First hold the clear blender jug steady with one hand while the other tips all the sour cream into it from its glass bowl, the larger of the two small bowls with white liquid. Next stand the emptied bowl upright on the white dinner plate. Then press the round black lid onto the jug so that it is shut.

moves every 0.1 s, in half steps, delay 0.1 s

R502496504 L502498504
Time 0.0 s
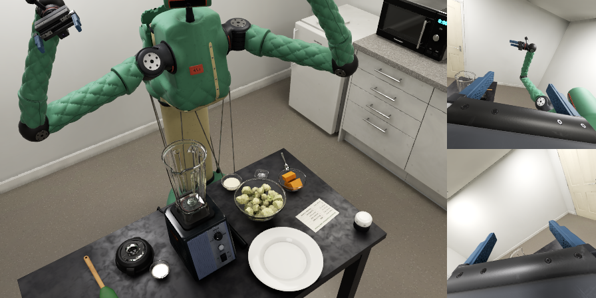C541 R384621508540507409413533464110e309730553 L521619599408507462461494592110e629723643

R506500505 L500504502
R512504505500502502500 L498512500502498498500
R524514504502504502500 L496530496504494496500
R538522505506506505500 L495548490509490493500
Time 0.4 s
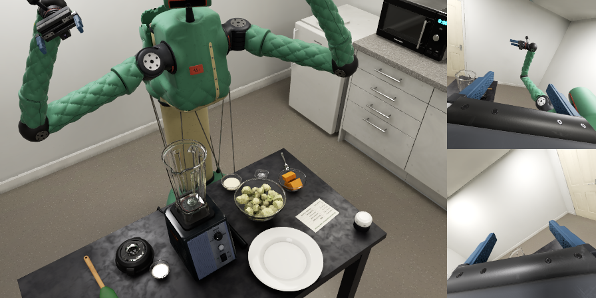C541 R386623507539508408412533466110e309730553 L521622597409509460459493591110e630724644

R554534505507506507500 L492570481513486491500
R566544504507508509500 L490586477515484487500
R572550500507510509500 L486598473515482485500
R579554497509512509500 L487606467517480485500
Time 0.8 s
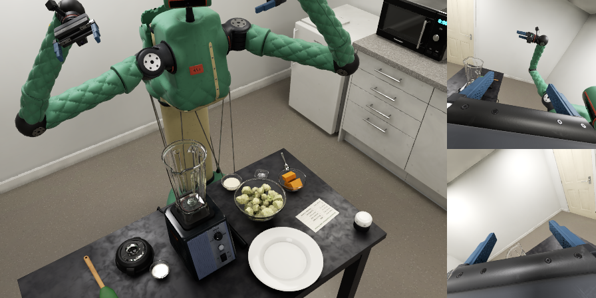C541 R397631507534514407409530472110e307726555 L519637593414519453450488586110e633726650

R579554495511512509500 L489606467517480485500
R581556493511512509495 L489610465519480484500
R579554493509510509500 L491606465517480483500e505510514
R577554491509510509500 L491602465517480485500e501512506
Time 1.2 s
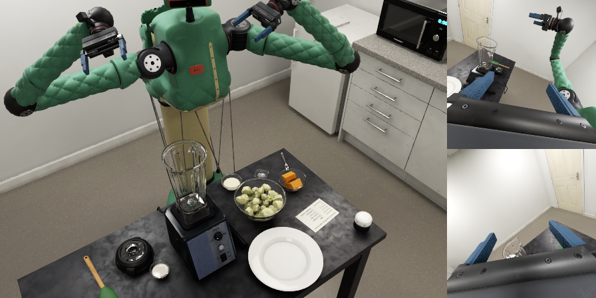C541 R415645505522524406405525484105e298700567 L516663584426536444436483575110e636729658

R577554487511510509495 L493602465517480485500
R582554485511510509500e533324535 L495604463517478485500
R581554487509510509495e557338515 L495604463517480485500
R581556487511510509500e576346501 L495608461519480484500
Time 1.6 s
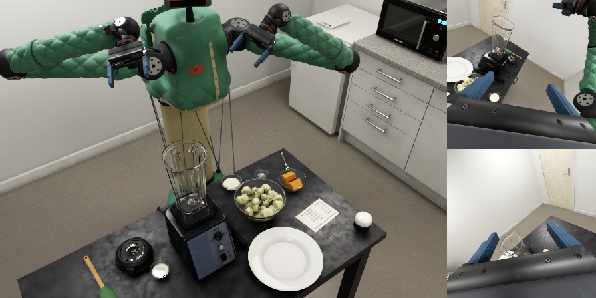C541 R432657501513532406402520493095e304665575 L514685575439551440424481562110e636730659

R579556489511510509495e589362488 L495604463519480484500
R577556495509510509500e600376477 L493604467517478485500
R574558502509510509496e609390471 L490604471517480485500
R573558510511510509500e615400468 L488604475517480485500
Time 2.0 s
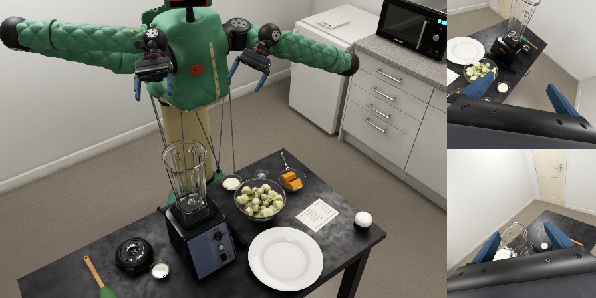C541 R448670499502539408401513503086e323638573 L513708567454565440414482547110e634732654

R571562518511510509496e621412466 L488606479517480483500
R566562528509510509500e621426466 L488604481517480483500
R563564538509510509500e620444460 L483606484517480485500
R558566545509510509500e610478437 L483608486517480485500
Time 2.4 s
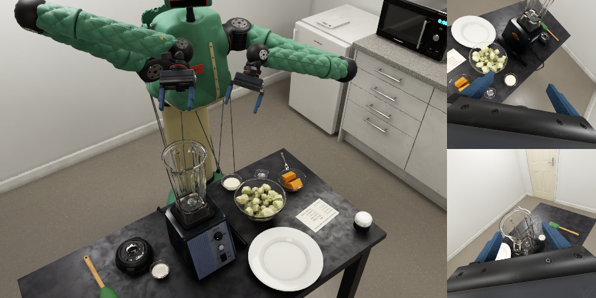C541 R462684504492545411401506512082e346622567 L510731562470577443406487532110e630735646

R552568545509508507500e595508422 L481608490519480486500
R543570536508508505500e583524419 L479606492519480486500
R530564527506506505497e574518438 L479604492517480485500
R522554520e559518449 L478604494515482485500
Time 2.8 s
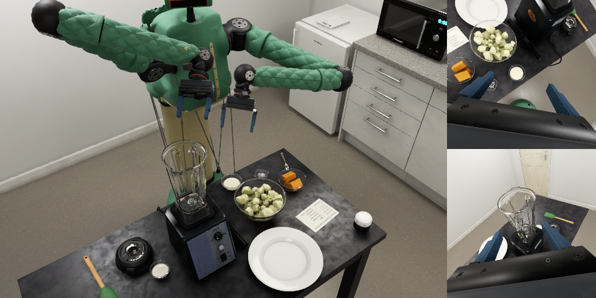C541 R471699510485550415402501518082e362624554 L506755559486586451402494517110e623741636

R517538514e540526453 L478602494513486489500
R509524507500500500500e524534456 L483598492509488493500
R504512502e513530467 L485590489506492495500
L487572487502496496500
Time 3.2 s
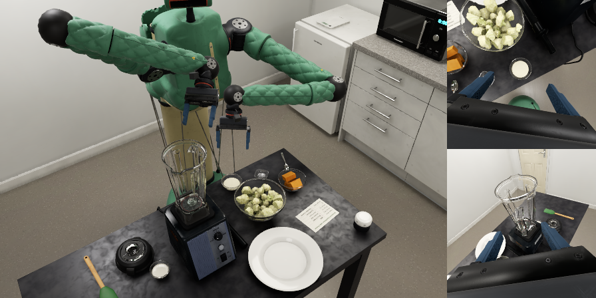C541 R474705512484550415402500518079e366629547 L502776556496590457400499508110e616750630

R502498502 L491554491
R502496504 L496534496500500500500
L498518498
hold
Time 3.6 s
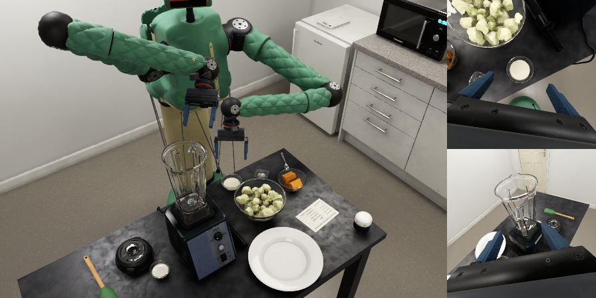C541 R474706511484550415402500518079e366629547 L500785554497591458400500507110e614754630

hold
hold
hold
hold
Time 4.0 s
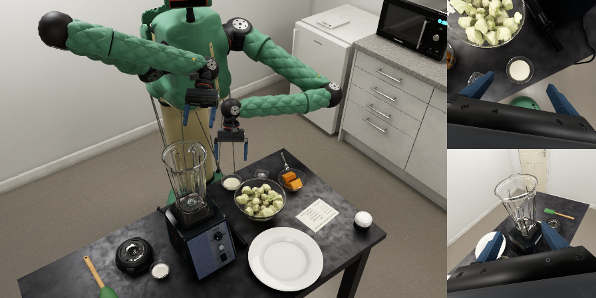C541 R474706511484550415402500518079e366629547 L500785554497591458400500507110e614755630

R501494506 L501494506
R501492508
hold
R502496504
hold
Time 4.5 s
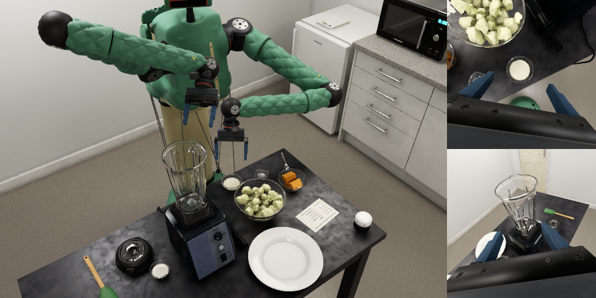C541 R474705512484550415402500518079e366629547 L500785554497591458400500507110e614755630

hold
R500504502 L500502502
R500510500500500500497 L500510500
R501526494 L500524496
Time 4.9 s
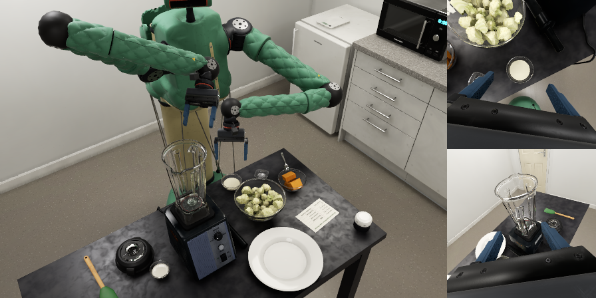C541 R474706511484550415402500518076e367629547 L500786554497591458400500507110e614755630

R499540486500500500491 L501540492
R498552474e517532465 L501554486
R497560464500500500493e515540461 L502560480
R494562455e513542461 L500562480
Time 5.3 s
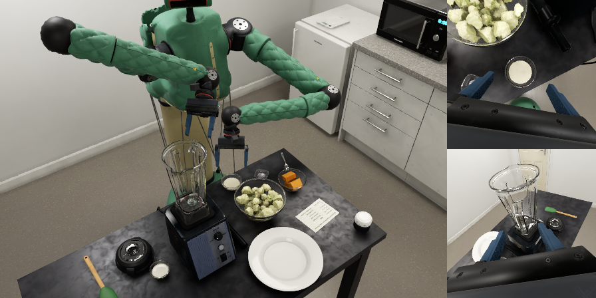C541 R473717505484550415402500518060e369635542 L501797551497591458400500507110e613761632

R492552453500500500496 L498558480
R490540457 L500548482
R492532459500500500497 L499542484
R493522467 L499532488
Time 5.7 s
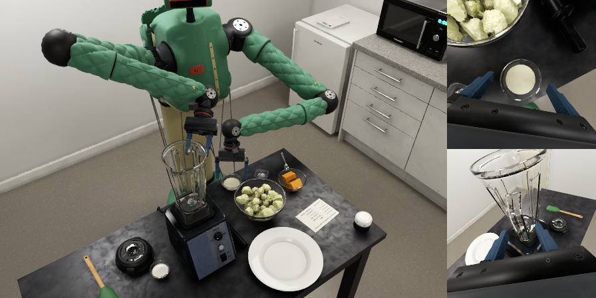C541 R471727495484550415402500518053e368640537 L500808546497591458400500507110e610767632

R496514474 L499526490
R497508484 L501518494
R499504492 L500510496
R500500498 L500504500
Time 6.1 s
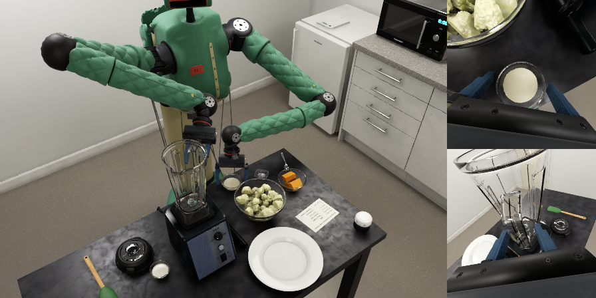C541 R471730490484550415402500518053e368642536 L500813544497591458400500507110e609769632

hold
hold
R502496504498500500460 L502496502500500500465
R502496504498500500460
R500496504500500500460
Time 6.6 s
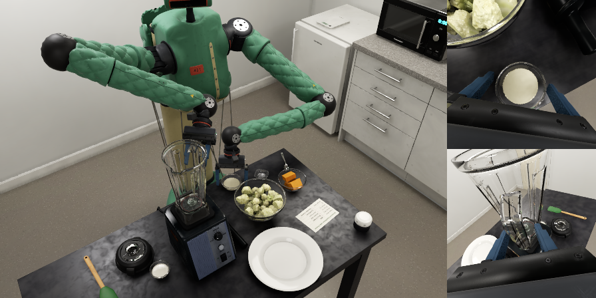C541 R471730490484550415402500518053e368642536 L500813544497591458400500507110e609769632

R500496504500498500477 L500498504
hold
R502496502500500500500
hold
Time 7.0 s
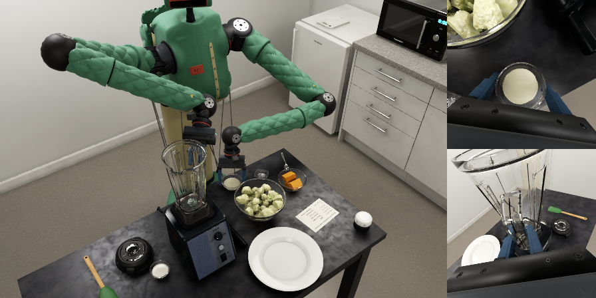C541 R470731490485550415402500518023e368642536 L500813544497591458400500507090e609769632

hold
hold
L500494502
L500486502
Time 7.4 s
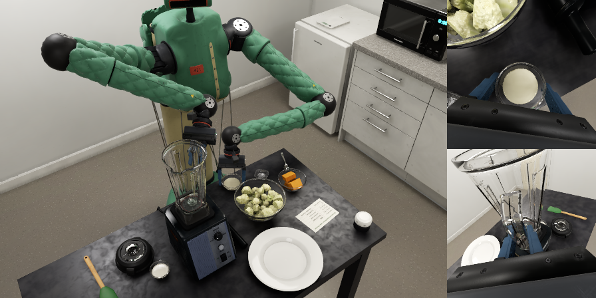C541 R471730490484550415402500518023e368642536 L500813544497591458400500507090e609769632

L502472504
L502456504e505476490
L507438507e509464489
L511422511
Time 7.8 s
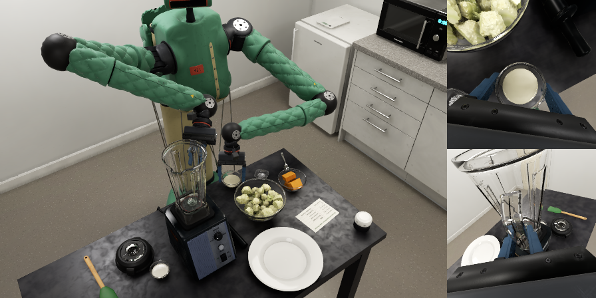C541 R471730490484550415402500518023e368642536 L500807544497591458400500507090e610767632

L519410518500498500500
L524400520
L532398521500496500500
L538398521500494500500e529444511
